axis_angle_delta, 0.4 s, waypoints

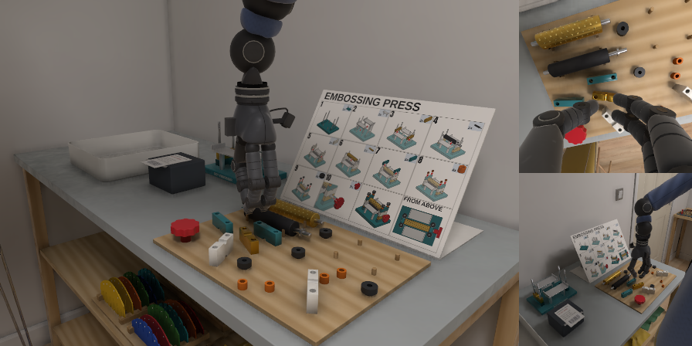R 560 -363 106, -1 0 -100, -23 -97 0, 22, tips 0 -23 177, 15 21 178, -15 21 178. Base. Camera 107 -975 389, 58 76 -29, 79 -61 0

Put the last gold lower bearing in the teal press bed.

position: -0.1 -0.3 -2.3; rotation: 0.01 0.03 1.00 5.6; gripper: 2.2; thumb: 0.0 0.0 0.0; index: 0.0 0.0 0.0; middle: 0.0 0.0 0.0
base: 0.0 0.0 0.0
